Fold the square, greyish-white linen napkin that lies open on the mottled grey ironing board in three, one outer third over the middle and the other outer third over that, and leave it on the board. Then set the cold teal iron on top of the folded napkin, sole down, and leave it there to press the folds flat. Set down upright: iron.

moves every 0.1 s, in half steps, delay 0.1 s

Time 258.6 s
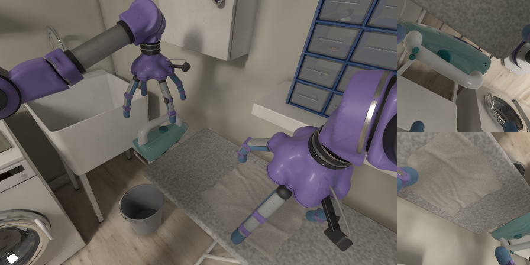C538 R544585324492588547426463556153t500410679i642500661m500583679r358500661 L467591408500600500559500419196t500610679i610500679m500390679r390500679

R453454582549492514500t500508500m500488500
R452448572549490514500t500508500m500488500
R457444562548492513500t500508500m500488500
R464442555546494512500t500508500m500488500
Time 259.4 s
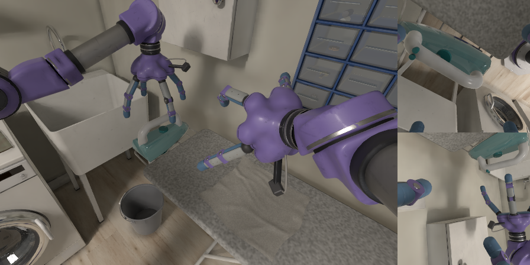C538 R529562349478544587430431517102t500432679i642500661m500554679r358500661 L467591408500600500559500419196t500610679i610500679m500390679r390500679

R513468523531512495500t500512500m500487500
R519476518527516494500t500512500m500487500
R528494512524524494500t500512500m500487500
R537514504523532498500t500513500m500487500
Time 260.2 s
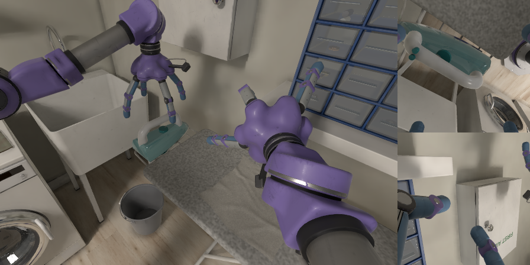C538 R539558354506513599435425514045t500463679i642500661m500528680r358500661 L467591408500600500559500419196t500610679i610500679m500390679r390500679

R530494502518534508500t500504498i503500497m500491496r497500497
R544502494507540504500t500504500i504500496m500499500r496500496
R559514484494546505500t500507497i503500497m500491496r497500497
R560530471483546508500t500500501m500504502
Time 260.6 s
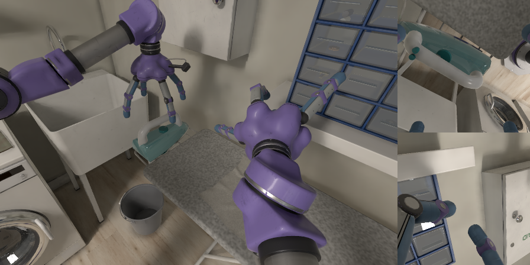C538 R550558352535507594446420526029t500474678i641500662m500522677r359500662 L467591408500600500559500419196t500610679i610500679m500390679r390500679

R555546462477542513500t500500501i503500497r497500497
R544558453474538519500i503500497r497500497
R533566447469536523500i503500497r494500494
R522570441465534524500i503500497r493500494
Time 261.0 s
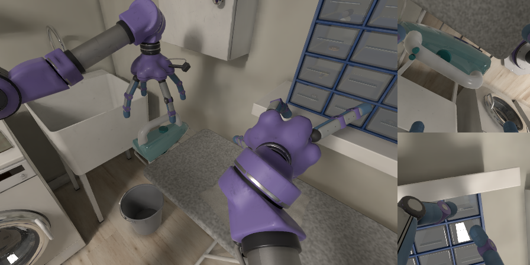C538 R560571343556528578467422553033t500474679i638500664m500526679r361500664 L467591408500600500559500419196t500610679i610500679m500390679r390500679

R511572438462530524500
R500572432460526524500i505500496r496500497
R490568427458522523500r497500497
R481560424454518521500i506500495
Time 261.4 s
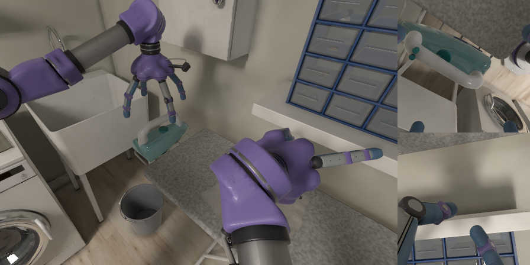C538 R561585331562553558488433574033t500474679i639500664m500526679r356500659 L467591408500600500559500419196t500610679i610500679m500390679r390500679

R477550423453514520500i505500496
R492532433453510514500i505500496
R520510446453504508500
R554510464454494507500
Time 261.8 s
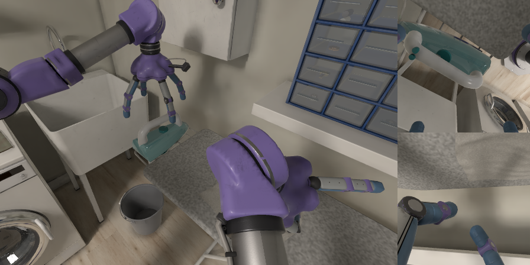C538 R558594316558574533500459591033t500474679i645500659m500527679r354500657 L467591408500600500559500419196t500610679i610500679m500390679r390500679

R582522476453486508500i502500498
R584540487457480513500
R572550498461474517500
R555554506465470519500
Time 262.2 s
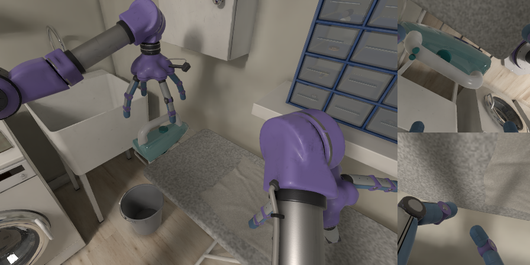C538 R574602311547587514487492599033t500474679i644500659m500527679r354500657 L467591408500600500559500419196t500610679i610500679m500390679r390500679

R542556516470466520500
R527558524477464522500
R516558529482462522500
R504556537485460522500
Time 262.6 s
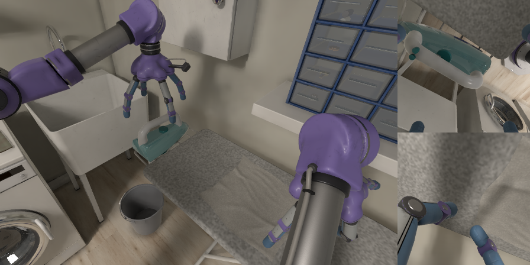C538 R579614316528596507461504592033t500474679i644500659m500527679r354500657 L467591408500600500559500419196t500610679i610500679m500390679r390500679

R496554542488460522500
R486550549491458522500
R478546553495458521500
R483530540497470514500
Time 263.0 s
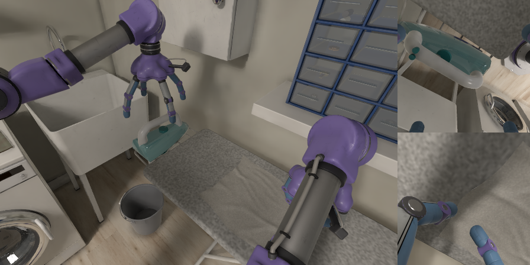C538 R576623324511599506437502577033t500474679i644500659m500527679r354500657 L467591408500600500559500419196t500610679i610500679m500390679r390500679

R492514518
R499502501500498500500
hold
hold
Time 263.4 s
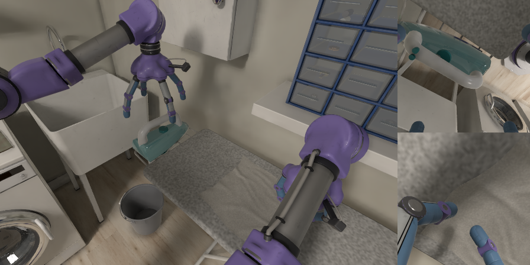C538 R574626328506600506429500571033t500474679i644500659m500527679r354500657 L467591408500600500559500419196t500610679i610500679m500390679r390500679

R500516500497500503500
R501534501496500507500
R501542501496500507500
R501536499496502504500
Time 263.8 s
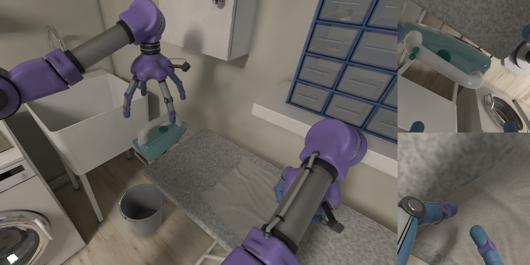C538 R574631328503600504429499571033t500474679i644500659m500527679r354500657 L467591408500600500559500419196t500610679i610500679m500390679r390500679

R500530500
R500522503
R500512500
hold
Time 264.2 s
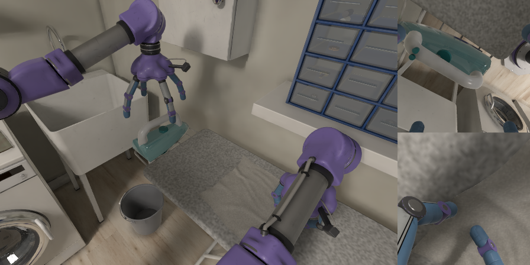C538 R574636328502600502430500571033t500474679i644500659m500527679r354500657 L467591408500600500559500419196t500610679i610500679m500390679r390500679

hold
hold
R500502500
R500506500
R500510500499500501500
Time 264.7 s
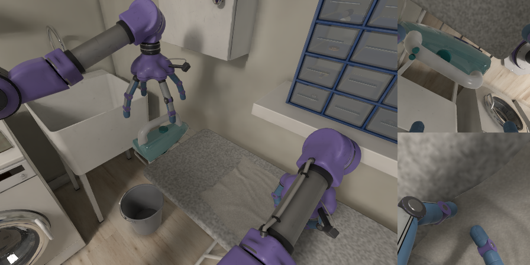C538 R574637328502600502430500571033t500474679i644500659m500527679r354500657 L467591408500600500559500419196t500610679i610500679m500390679r390500679

R500512500
R500512500
R500512500
R500500500
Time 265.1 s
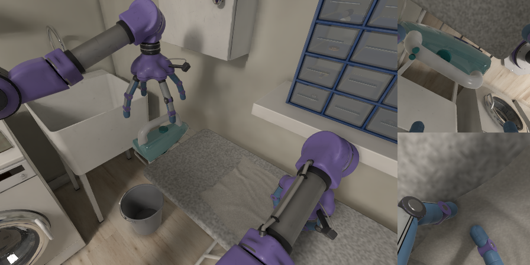C538 R574639328501600502430500571033t500474679i644500659m500527679r354500657 L467591408500600500559500419196t500610679i610500679m500390679r390500679

Rt500499500
hold
hold
hold
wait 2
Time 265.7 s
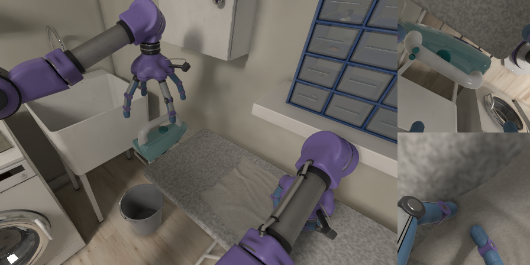C538 R574639328501600502430500571033t500474679i644500659m500526679r354500657 L467591408500600500559500419196t500610679i610500679m500390679r390500679

R500502500
R500504500
R500506500
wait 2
Rt500505500i502500498m500495500
hold
Rt500505500m500494500
R499508499t500505500m500494500
Rt500505500m500494500
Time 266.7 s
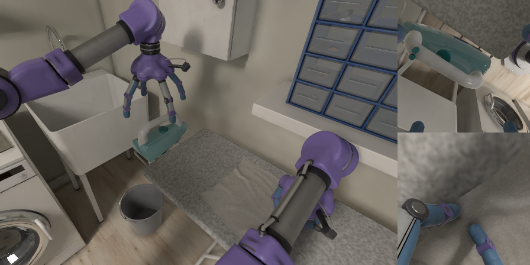C538 R574639328501600502430500571023t500479679i643500660m500522679r354500657 L467591408500600500559500419196t500610679i610500679m500390679r390500679

Rt500505500m500499500
Rt500505500
Rt500505500
Rt500505500
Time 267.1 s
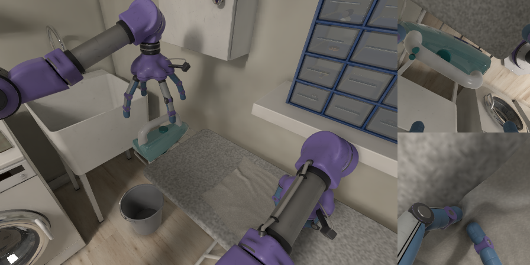C538 R574639328501600502430500571015t500485679i643500660m500520679r354500657 L467591408500600500559500419196t500610679i610500679m500390679r390500679

Rt500505500
Rt500505500
R500508500t500505500
Rt500505500
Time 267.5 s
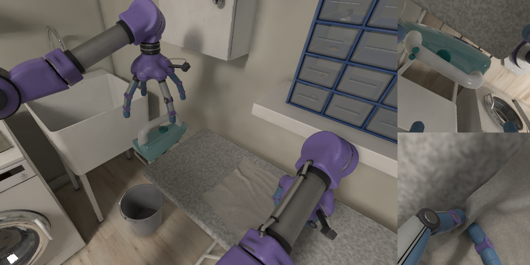C538 R574639328501600502430500571010t500491679i643500660m500520679r354500657 L467591408500600500559500419196t500610679i610500679m500390679r390500679

Rt500506501
Rt500507498i502500498m500492496r501500501
R497510500t500511492i499500501m500480490r507500506
Rt500517486i495500504m500472483
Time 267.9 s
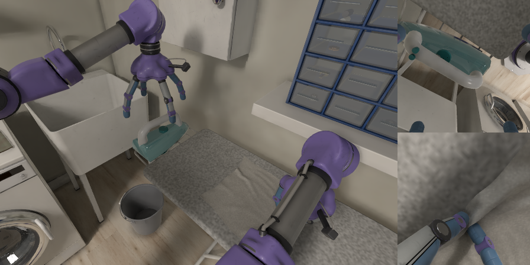C538 R575639328502600502430500571001t500498680i643500660m500519679r354500657 L467591408500600500559500419196t500610679i610500679m500390679r390500679

Rt500518486i492500506m500472482r508500506
Ri491500507r508500506
Ri492500506m500474483r508500506
Ri492500505r508500505
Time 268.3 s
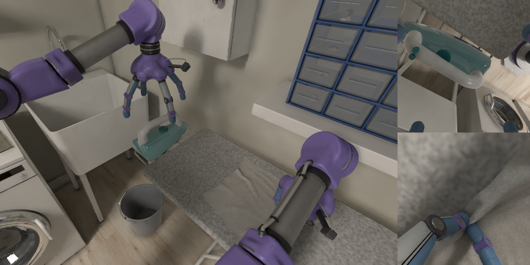C538 R575639328502600502430500571000t500497678i636500666m500515677r363500665 L467591408500600500559500419196t500610679i610500679m500390679r390500679

Ri496500503r508500505
Ri496500502r508500505
Ri496500502r508500505
Ri499500500r509500505
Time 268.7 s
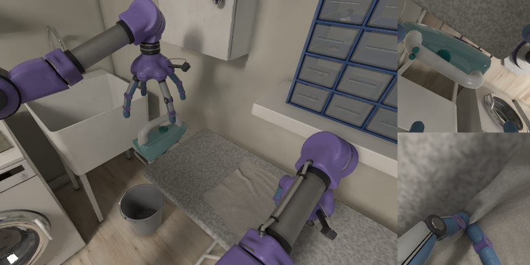C538 R575639328502600502430500571000t500497678i627500672m500515677r374500672 L467591408500600500559500419196t500610679i610500679m500390679r390500679

R499508499
hold
Rr503500501
hold
Rr502500501
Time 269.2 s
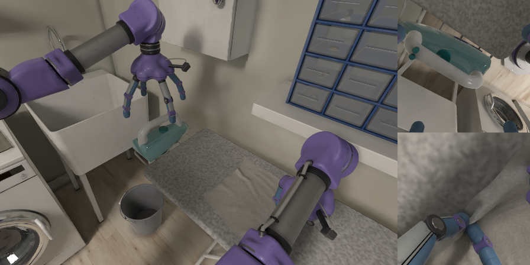C538 R575639328502600502430500571000t500498678i622500675m500515677r383500677 L467591408500600500559500419196t500610679i610500679m500390679r390500679

hold
Rr501500500
hold
R500500500500500500500
R497496503
R491488505501500499500
R485474511503498497500
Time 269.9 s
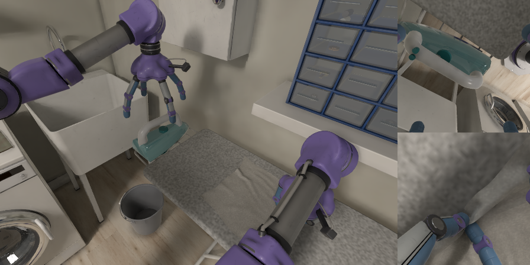C538 R574639328502600502430500571000t500497678i622500675m500515677r385500677 L467591408500600500559500419196t500610679i610500679m500390679r390500679

R482462516503498497500
R474460527503500497500
R463466537503500497500
R456486544
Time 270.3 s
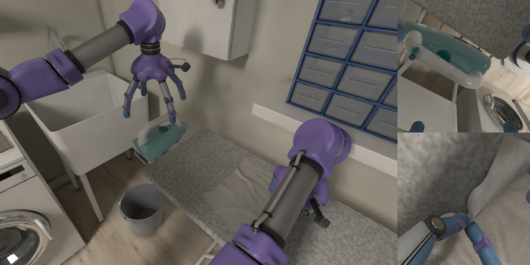C538 R570631333505600504430500571000t500497678i622500675m500515677r385500677 L467591408500600500559500419196t500610679i610500679m500390679r390500679

R456508547
R462524541498500504500
R469530531
R479532522497500503500
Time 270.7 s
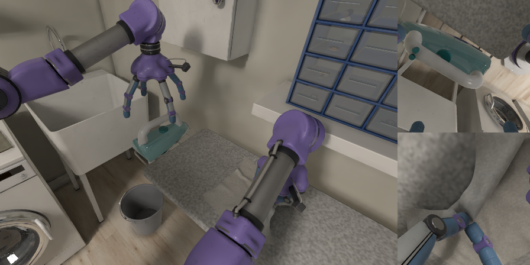C538 R561633342503600504429500571000t500497678i622500675m500515677r385500677 L467591408500600500559500419196t500610679i610500679m500390679r390500679

R485530514
R493520507499500501500
hold
hold
